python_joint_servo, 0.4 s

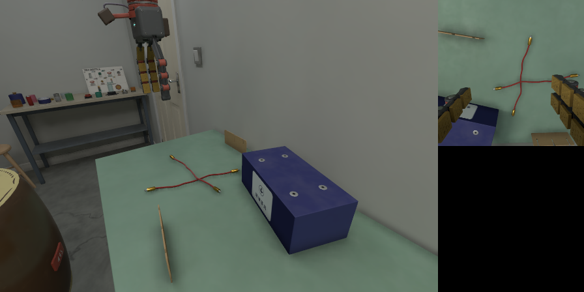R joints -15 -4 25 102 0 57 4, 492 120 334, 0 0 -100, -18 98 0, 110. Torso joints 255. Base. Camera 446 -440 433, 31 85 -43, 93 -36 -4
arm.servo_j([-0.254, -0.072, 0.440, 1.778, -0.003, 0.991, 0.070])
arm.gripper.move(0.110)
torso.move(0.255)
base.move(0.000, 0.000, 0.000)

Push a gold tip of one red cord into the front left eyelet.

arm.servo_j([-0.331, -0.024, 0.448, 1.740, 0.015, 0.957, -0.115])
arm.gripper.move(0.094)
